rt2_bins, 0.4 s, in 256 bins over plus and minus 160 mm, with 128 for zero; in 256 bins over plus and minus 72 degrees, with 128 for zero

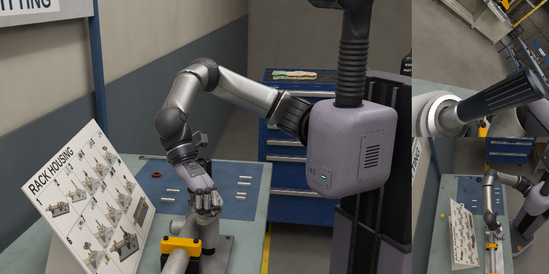R 443 25 135, 0 0 -100, -18 98 0, 15, tips 14 20 90, 14 58 91, 5 36 62, -8 34 54. Base. Camera 782 760 572, -41 -86 -31, -90 43 -1

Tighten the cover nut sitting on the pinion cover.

0 128 129 128 128 128 164 208 128 128 129 128 128 128 128 128 128 128 128 129 128 128 128
